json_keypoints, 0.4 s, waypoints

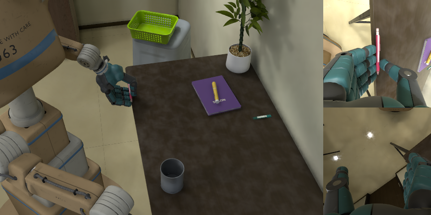R 661 -242 172, 0 0 -100, 0 100 0, 156, tips 0 -96 181, 43 93 184, 14 93 184, -14 93 184, -43 93 184. L 185 375 23, 37 36 -86, 61 60 52, 7, tips 0 20 181, 43 -13 184, 14 -13 184, -14 -13 184, -43 -13 184. Camera 980 -506 1155, -40 57 -72, 82 57 -1
{"right": {"points": [661.2, -242.1, 291.9, 661.0, -330.5, 172.0, 660.9, -154.1, 171.7], "thumb": [0.0, -95.8, 180.6], "index": [42.7, 92.9, 183.7], "middle": [14.2, 92.9, 183.7], "ring": [-14.2, 92.9, 183.7], "little": [-42.7, 92.9, 183.7]}, "left": {"points": [140.8, 331.9, 126.0, 193.0, 383.5, 30.2, 176.8, 367.4, 16.4], "thumb": [0.0, 19.6, 181.1], "index": [42.7, -12.9, 183.9], "middle": [14.2, -12.9, 183.9], "ring": [-14.2, -13.0, 183.9], "little": [-42.7, -12.9, 183.9]}}

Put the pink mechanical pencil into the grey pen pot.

{"right": {"points": [661.4, -241.9, 291.8, 661.4, -330.3, 172.1, 661.3, -153.9, 171.6]}, "left": {"points": [140.2, 332.7, 132.7, 189.9, 382.1, 34.7, 177.7, 370.0, 24.5], "thumb": [0.0, 16.2, 180.6], "index": [42.7, -11.9, 183.9], "middle": [14.2, -11.9, 183.9], "ring": [-14.2, -11.9, 183.9], "little": [-42.7, -11.9, 183.9]}}
